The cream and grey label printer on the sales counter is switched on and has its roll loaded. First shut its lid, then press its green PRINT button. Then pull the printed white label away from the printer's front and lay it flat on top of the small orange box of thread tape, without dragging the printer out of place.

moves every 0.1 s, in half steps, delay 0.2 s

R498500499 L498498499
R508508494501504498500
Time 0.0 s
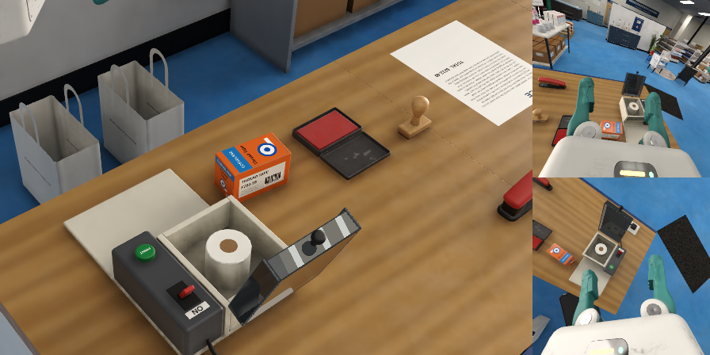C545 R466624443555573460488460409072e439603540 L507637524549507413413495451072e444589622

R524522484504508495494
R544538472505514491500
R564552463508520488496
R574562458509524484500
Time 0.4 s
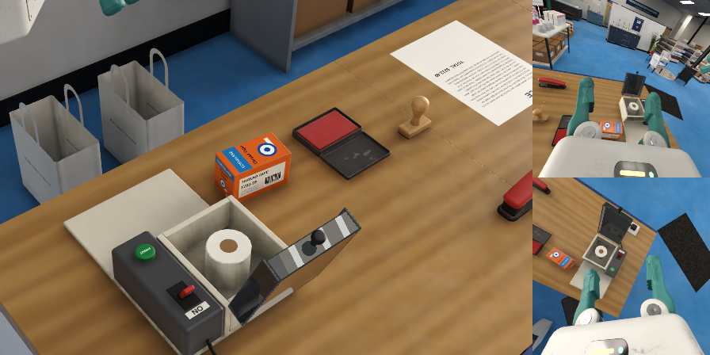C545 R472629440555572459481463409066e441603539 L507636524549507413413495451072e444589622

R576566457509524484496
R576566457509524484500
R576566457509526484496
R576566457507526483500
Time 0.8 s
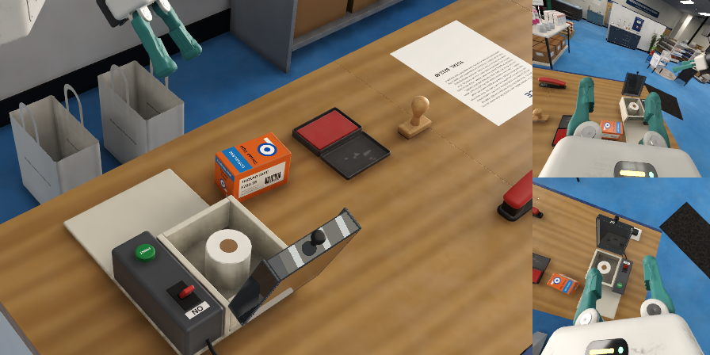C545 R489643431555570454462472412058e449606532 L507637524549507413413495450072e444589622

R578566459507524483496
R578566457510526482500
R578566457510526482494
R574566456510526482500
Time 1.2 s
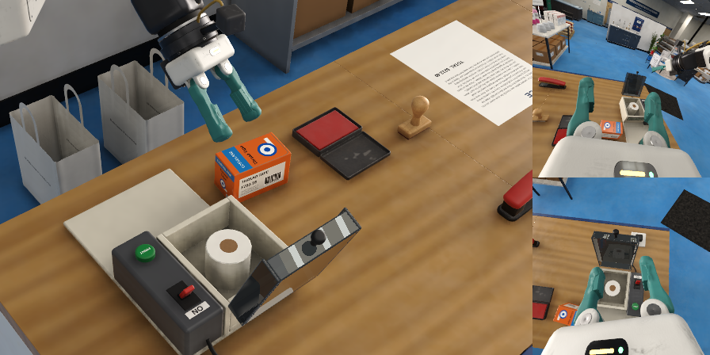C545 R506657422554567449444483419050e458611524 L507636524549507413413495450072e444589622

R568562456510528482496
R552550462509526484500e522530457 L496498499
R532534472506520487500
R515518484503512490500
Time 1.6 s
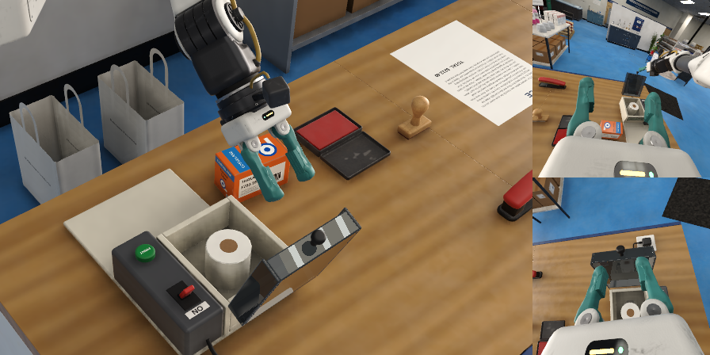C545 R522671412550565443427497432040e464618512 L507637523549507413413495450072e444589622

hold
hold
hold
hold
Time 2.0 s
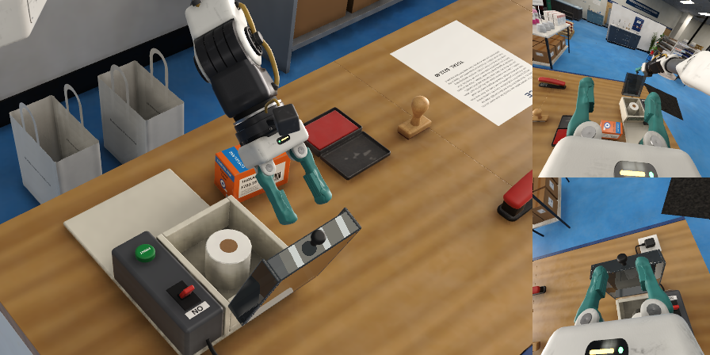C545 R523673411550564442424500435040e465619510 L507636524549507413413495451072e443589622

hold
hold
R496498499
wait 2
R498500499500500500497
R504512489
R511524478500502500494
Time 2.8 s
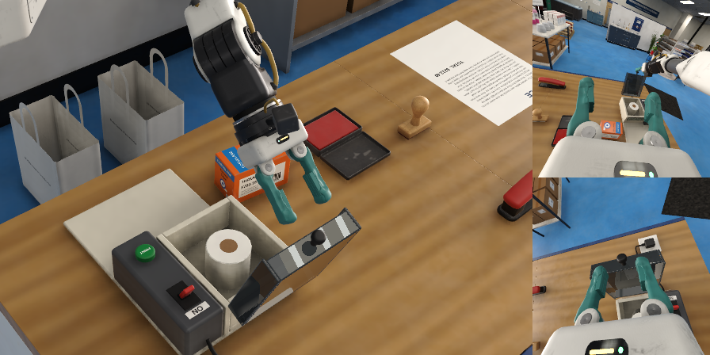C545 R523673411550564442424500435040e465620510 L507636524549507413413495451072e443589622

R516528476
R515524478
R512520481
R511514485
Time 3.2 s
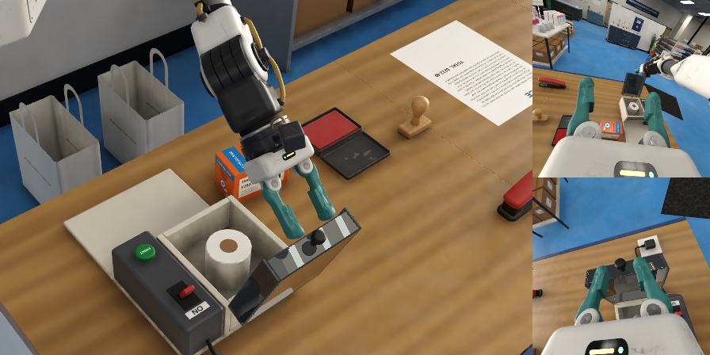C545 R526678407549564442424500435034e467623504 L507637524549507413413495451072e443589622

R505506491
R499500497501500498503
R497498501500500500503
R497498501500500500475
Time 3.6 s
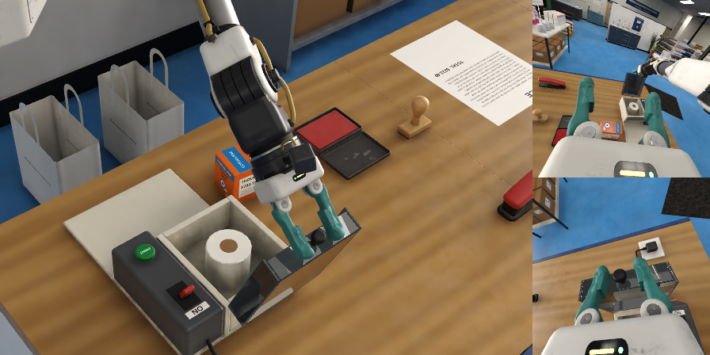C545 R528681404550564442424500435034e468625501 L507636523549507413413495451072e443589622

hold
hold
hold
hold
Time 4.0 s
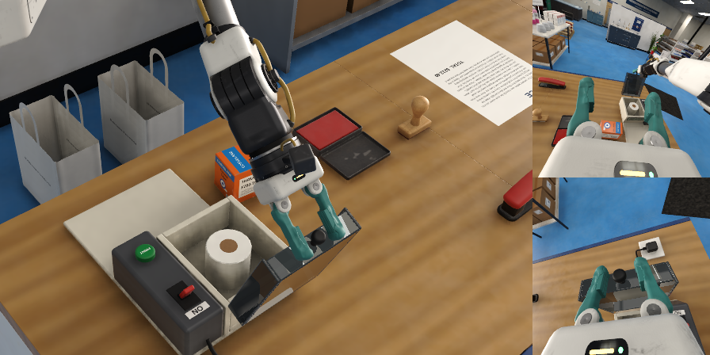C545 R528681404550564442424500435014e468625501 L507637524549507413413495451072e443589622

R496498499500500500496
hold
hold
hold
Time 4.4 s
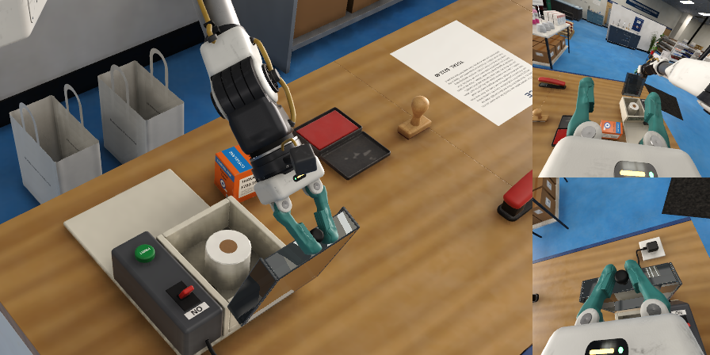C545 R528681404550565442424500435011e468625501 L507636524549507413413495451072e443589622

hold
Re502494494
Re499468489
Re501456477
Re498450474
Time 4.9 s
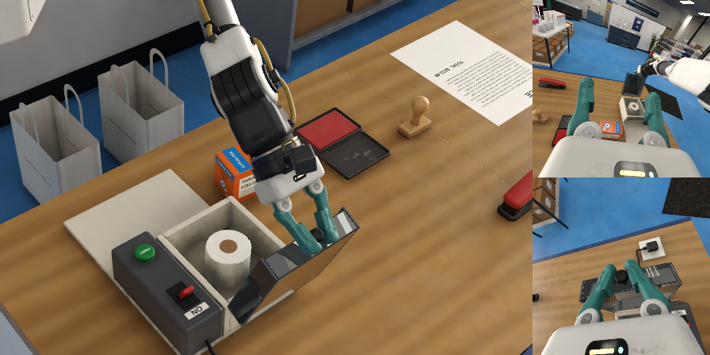C545 R528681404550564442424500435011e468622500 L507636524549507413413495451072e444588622

R487492508e494456492
R473484525
R462480541
R453480550500500500500
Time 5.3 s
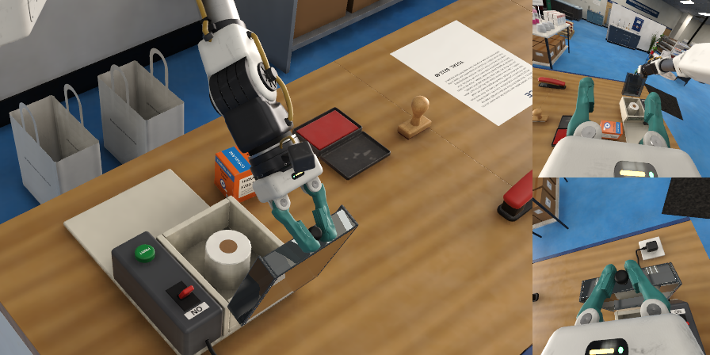C545 R525679407550564442424500435011e467614500 L507637523549507413413495451072e444589622

R449484555
R447490557
R449498557
R447502557
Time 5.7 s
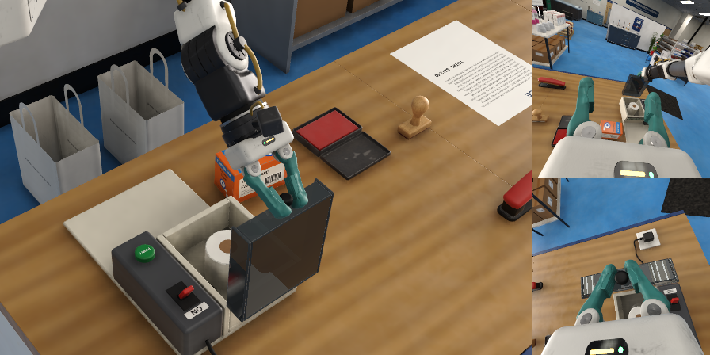C545 R517677417550564442424500435011e463611514 L507637524549507413413495451072e444589622

R447510557
R449516555
R449524555
R450528552
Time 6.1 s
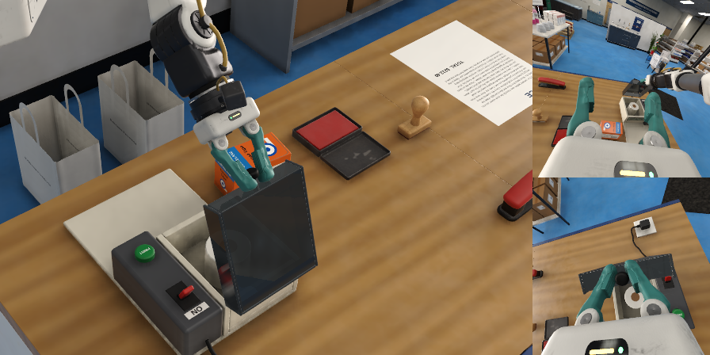C545 R507679429550564442424500435011e456614527 L507637523549507413413495451072e444589622

R454534548
R456540547
R457548545
R460552540
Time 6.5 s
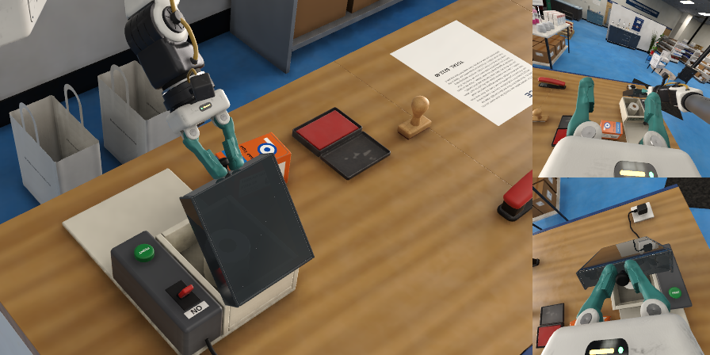C545 R498687440550564442424501435011e449620538 L507637524549507413413495451072e444589622

R465556537
R467564534
R472568529
R478568524
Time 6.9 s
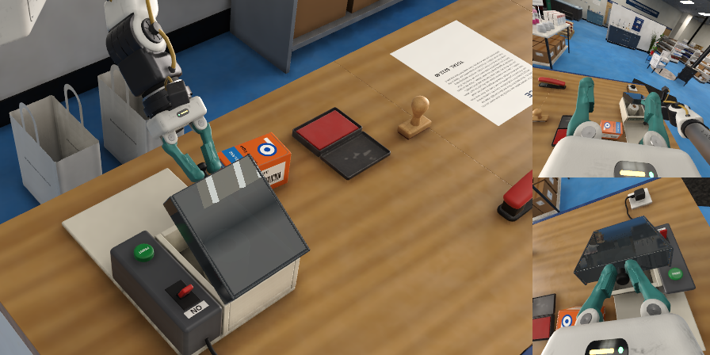C545 R491698448552561440424501435012e440633545 L507636524549507413413495451072e444589622

R482562517e499516497
R486554512e510500495
R491544508e520492489
R499502497499500502500
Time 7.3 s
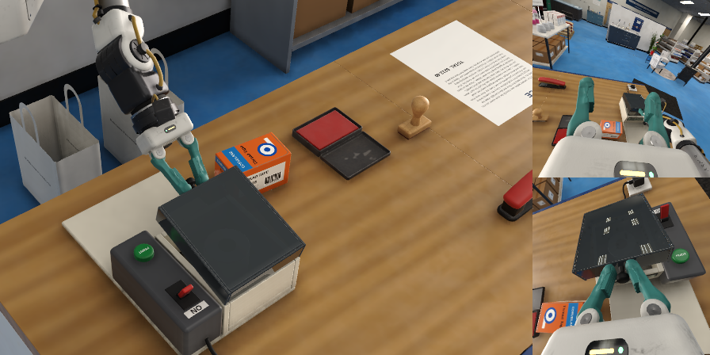C545 R488706451553559439424502435013e434641547 L507637524549507413413495451072e444589622

hold
L496496499
R499504497
hold
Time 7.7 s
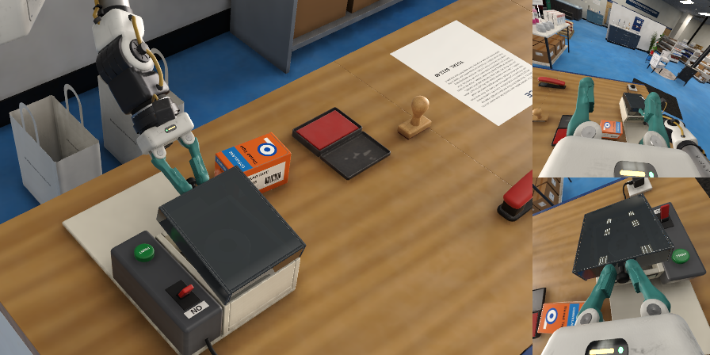C545 R488706451553559439424502435013e434641547 L507637524549507413413495451072e444589622

R499500497500500500509
hold
hold
hold
hold
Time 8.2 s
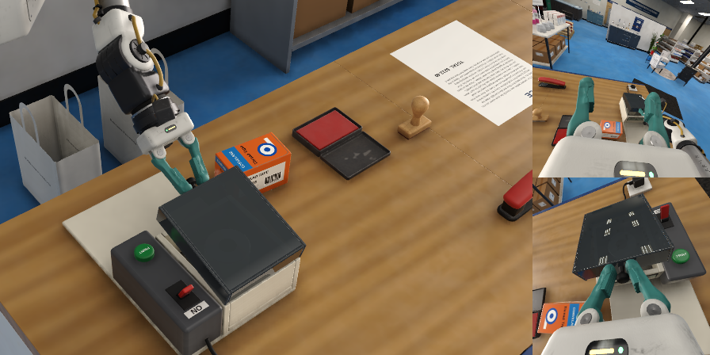C545 R488706451553559439424502435014e434641547 L507637524549507413413495451072e444589622

R499500497
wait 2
R496514501503500505500
R494526505505498510500
R499500497500500500500
R496500499
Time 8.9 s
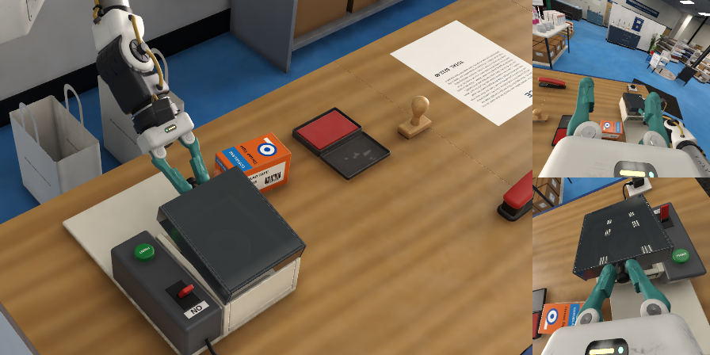C545 R488706451553559439424503436014e434641547 L506637524549507413413495451072e444589622

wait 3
R496498499
hold
hold
R496500499
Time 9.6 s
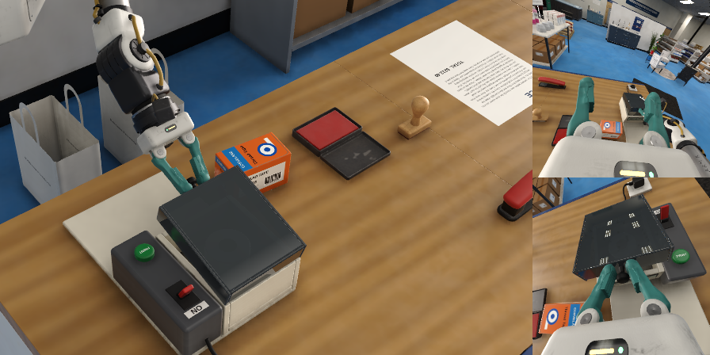C545 R488706451553559439424503436014e434641547 L507637524549507413413495451072e444589622

Re519478493
Re538454485
Re549440476
Re553430470
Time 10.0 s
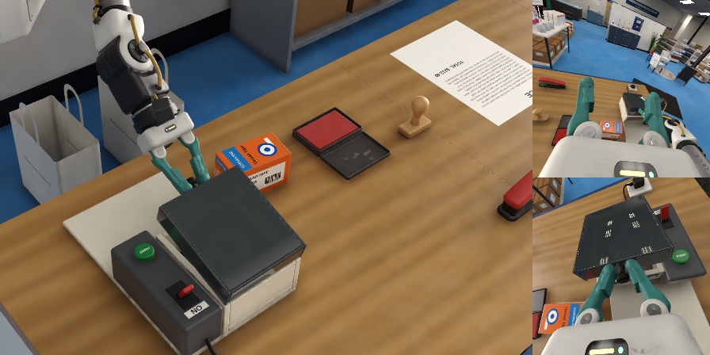C545 R488706451554558439424503435014e437637546 L507637524549507413413495451072e444589622

Re553428464
Re552432453
Re553428443
Re553426431
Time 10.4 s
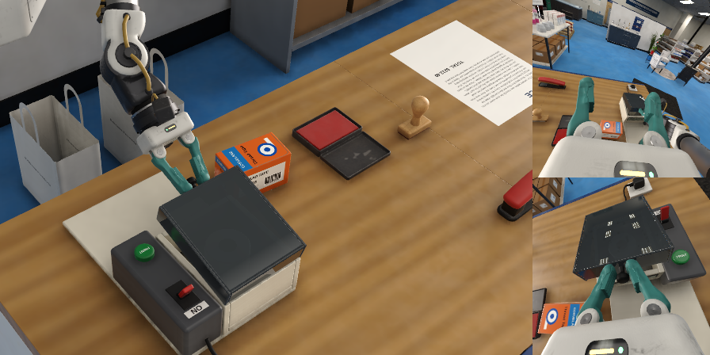C545 R488706451554558439424502435014e447624540 L507637524549507413413495451072e444588622

Re550428421
Re544434411
Re539438401
Re532444391
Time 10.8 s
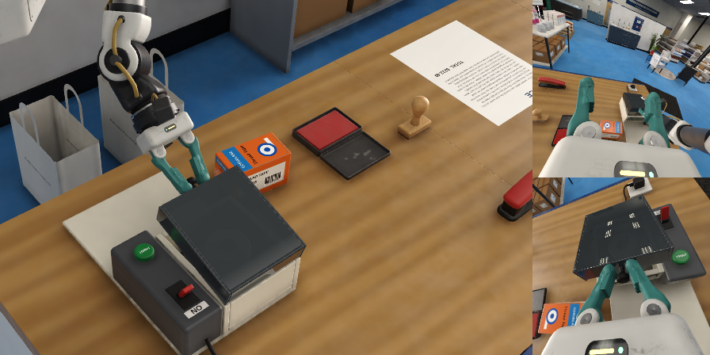C545 R488706451554558439424502435014e457609525 L507637524549507413413495451072e444588622

Re525454386
Re515470412
hold
hold
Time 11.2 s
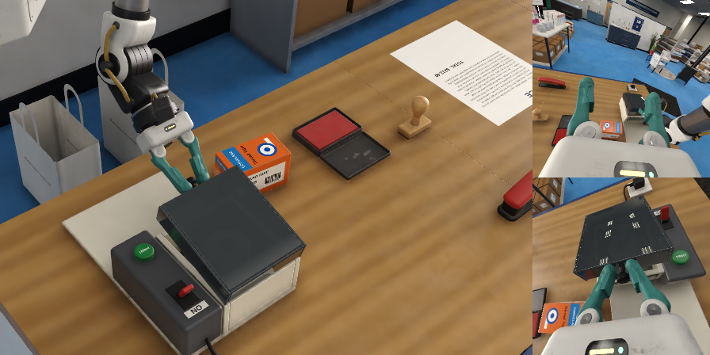C545 R488705451554558439424502435014e462600504 L507637523549507413413495451072e444588622

hold
hold
R495516503503500503504e503514509
R492532506505500506490e506530521
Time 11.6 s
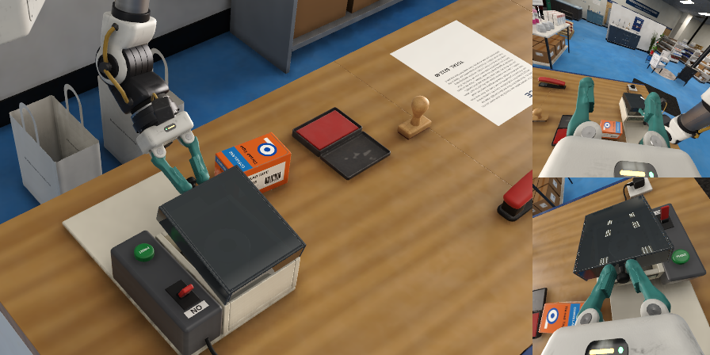C545 R488706451554558439424503435014e462600503 L507637524549507413413495451072e444589622

R492536506504500508500
R492530504506500508500
R495524503508500509500
R495522503
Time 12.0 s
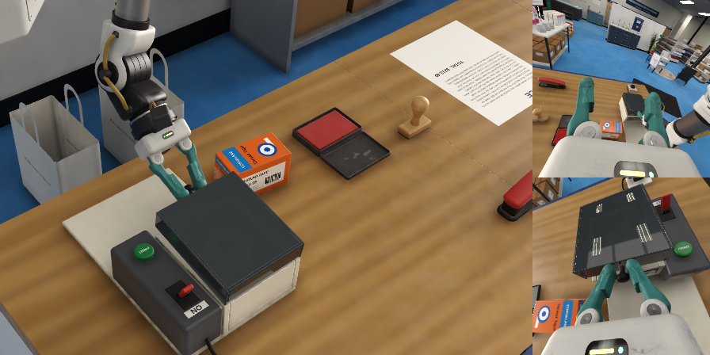C545 R487711452553559439424502435015e464606506 L506637524549507413413495451072e444589622

R496518501
R496516501506500508500
R497514501
R497514501506500508500
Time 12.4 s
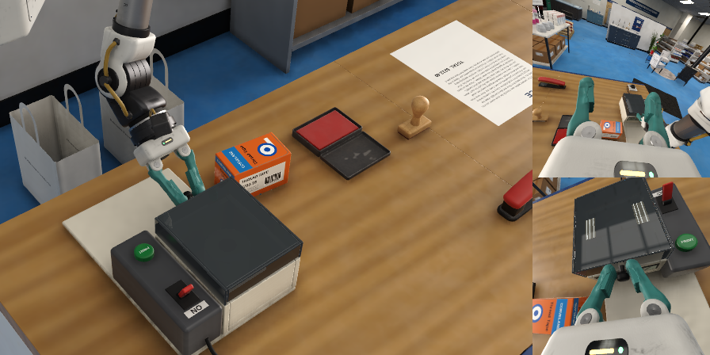C545 R487714453552560440424501435015e464608506 L507637524549507413413495451072e444589622

R498514499
R497516501
R497520501
R497522501506500508500
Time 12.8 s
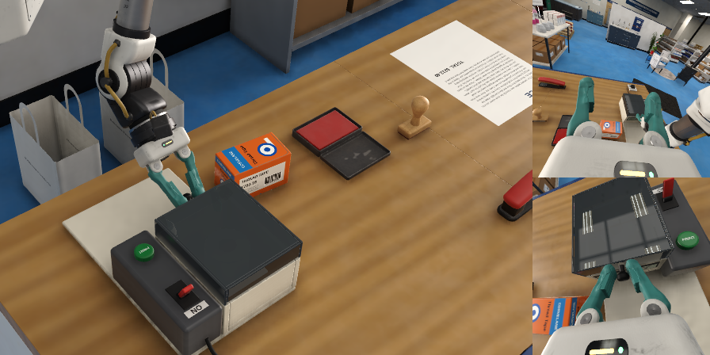C545 R486715453552561440424501435015e464609506 L506636524549507413413495451072e444589622

R496526501
R496528501
R496532501
R496534501506500508518
R501502496500500500500
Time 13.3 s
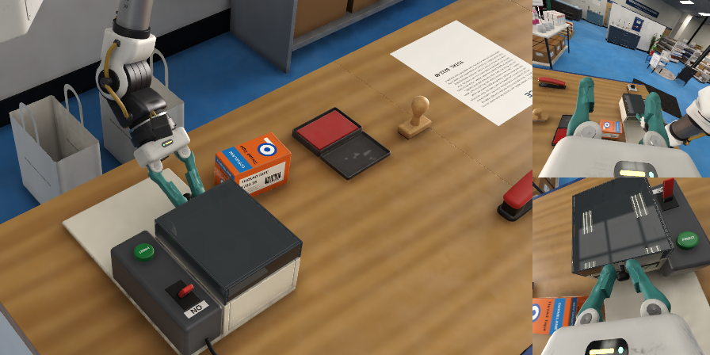C545 R486715453552561440424501435015e465609506 L506636524549507413413495451072e444589622

hold
hold
R503502497502500501489
hold
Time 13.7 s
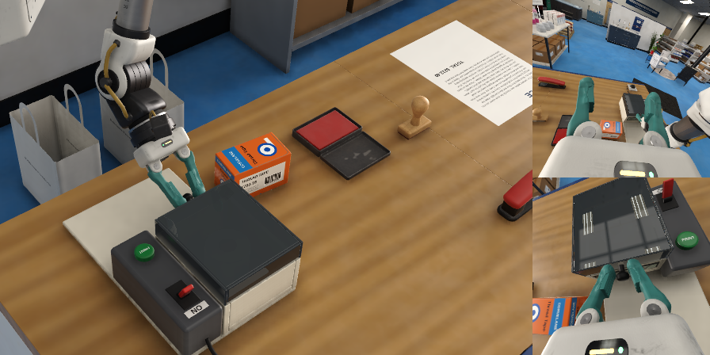C545 R487715453553560440424501435032e464609507 L507637524549507413413495451072e444589622

R496496499502502501500 L497500497
R484482512506506502503
R472474523511512499512
R465472518513522493500
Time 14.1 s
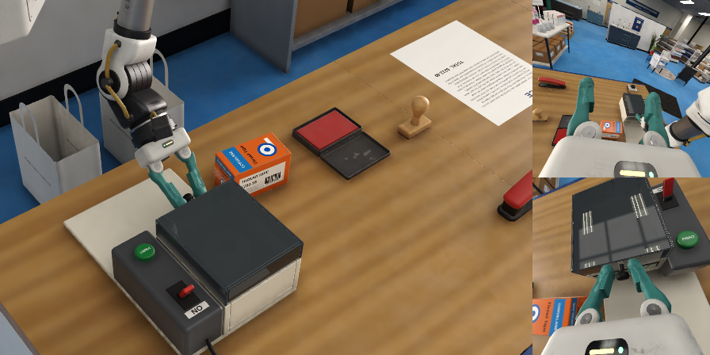C545 R486714453551562440423502436017e464607507 L507637523549507413413495451072e444589622

R467478504512530487500
R475488486511532485492 L496498501
R483496474510532482491e506496473
R485500468510534482500
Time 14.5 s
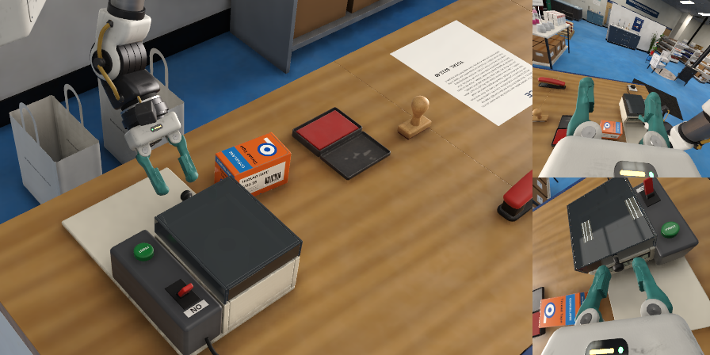C545 R480710455545564437414511450025e462601506 L506636524549507413413495451072e444589622

R482500469510534482496
R479498473510534482500
R479498473510532482495
R479498473508532481500
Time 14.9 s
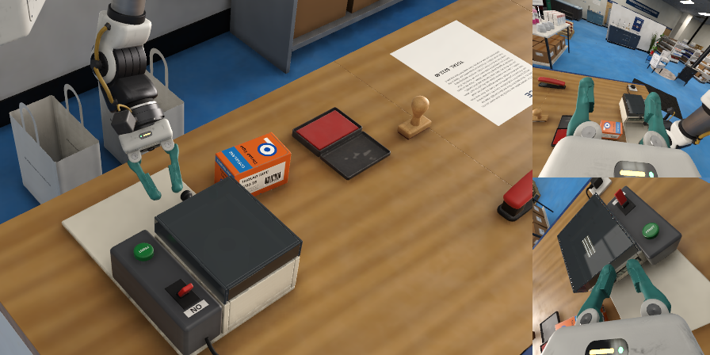C545 R477710449537563432407526474015e463600500 L507637523549507413413495451072e444589622

R480498471508534481500
R482498471509534484500
R482498471509532484490
R481500473510532482500
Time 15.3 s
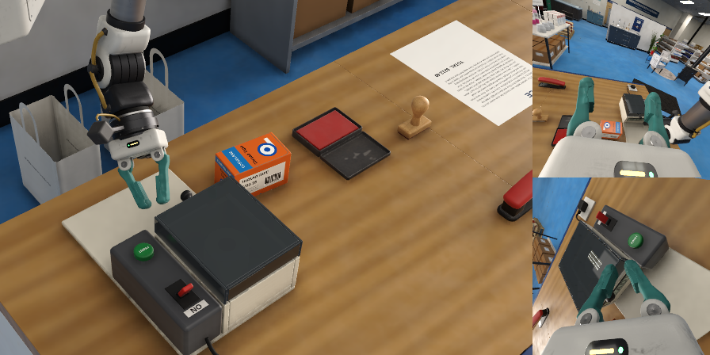C545 R473710443528563428408540499010e463600495 L506637524549507413413495451072e444589622

R484502472508534481500
R492508470508534481500e501506465
R499516468506532481500
R506520468503530482500
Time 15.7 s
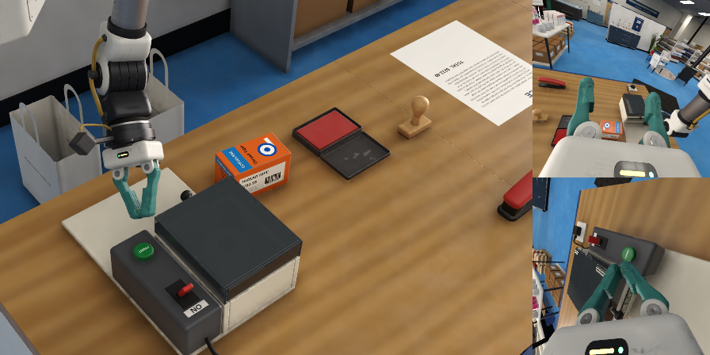C545 R470710437519565426417550523000e463599488 L506637523549507413413495451072e444589622

R507520471503526484500
R507516479504520489500
R502510488502512494500
hold
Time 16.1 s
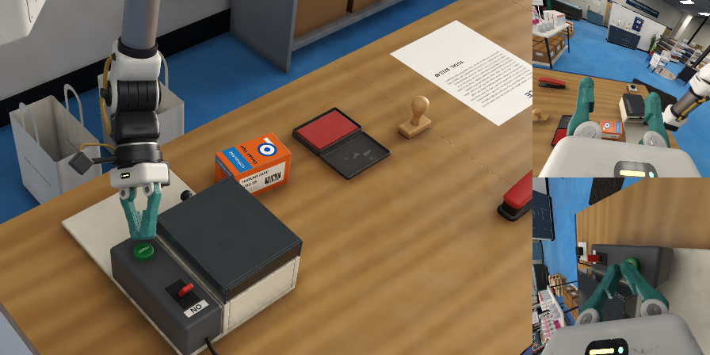C545 R472715430511566425431559542000e465604483 L507637523549507413413495451072e444589622

hold
R499498502501500498500
hold
R498500499
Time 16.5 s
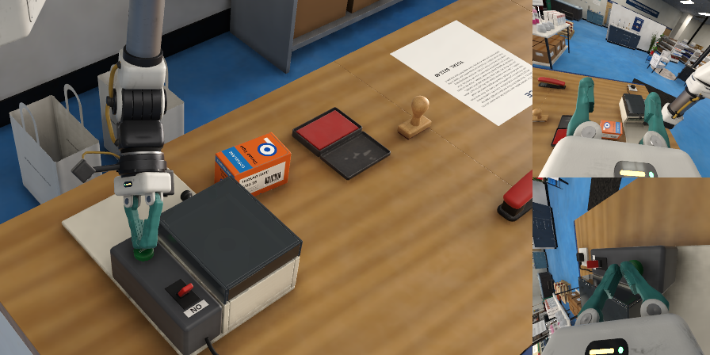C545 R472715430510566425433560544000e465604482 L506637523549507413413495451072e444589622

R498504499
R498508499
R497510501
R497510501
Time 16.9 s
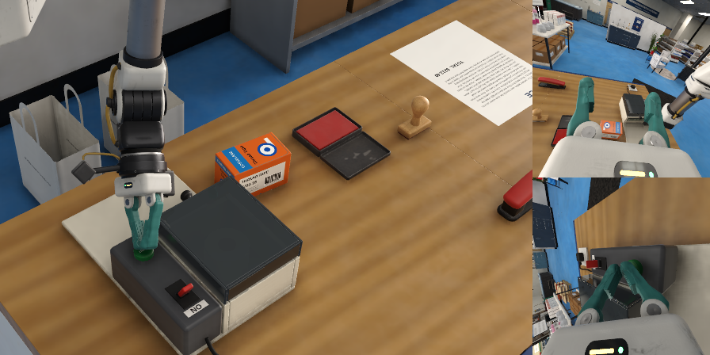C545 R472716429510566425433560544000e465605482 L507637523549507413413495451072e444589622

R497512501
R498498499
hold
hold
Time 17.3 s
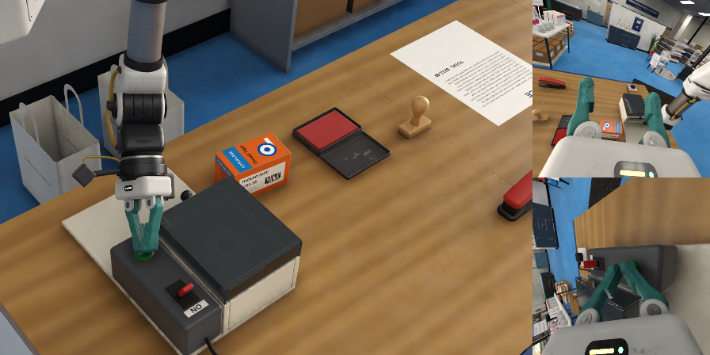C545 R472717430510566425434560544000e466606482 L506637524549507413413495451072e444589622

hold
hold
hold
R498492499
R496486499
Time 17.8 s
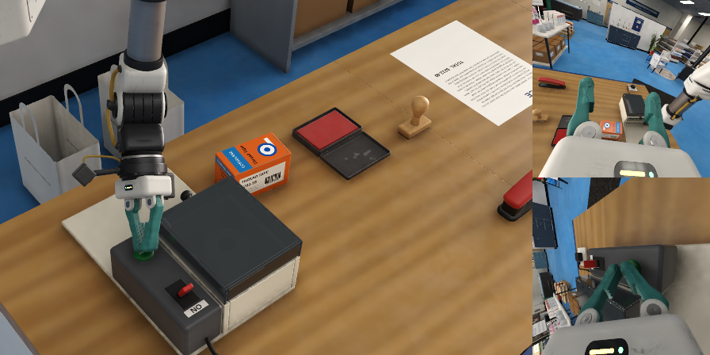C545 R472717430510566425433560544000e465606482 L507637523549507413413495451072e444589622

R496488499
hold
hold
hold
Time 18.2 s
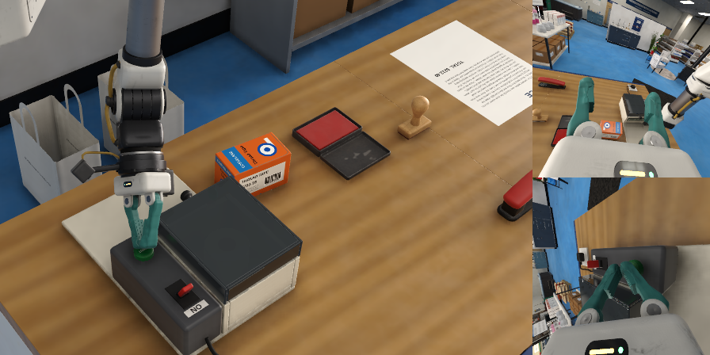C545 R472715429510566425433560544000e465604483 L507637523549507413413495451072e444589622

R493496508499506496500
R488494517500514492500
R482492526500522487500
R476490530499528483500
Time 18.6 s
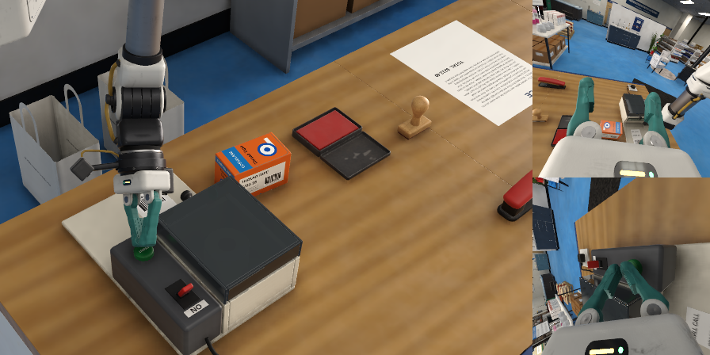C545 R471715432508566425439563549000e465603483 L507637523549507413413495451072e444589622

R473490533500532481500
R473490533500532481500
R479494533500532481500
R484500533500534481500
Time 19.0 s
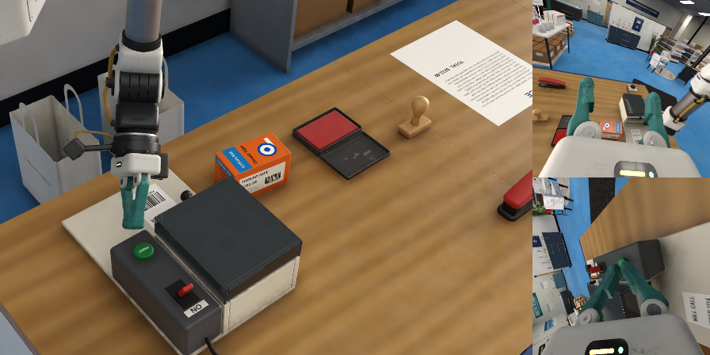C545 R466713438501565424458569559000e464601485 L507637523549507413413495451072e444589622

R493510529498534480500
R501518525496532480500
R507522523496532480500
R510522522495532482500
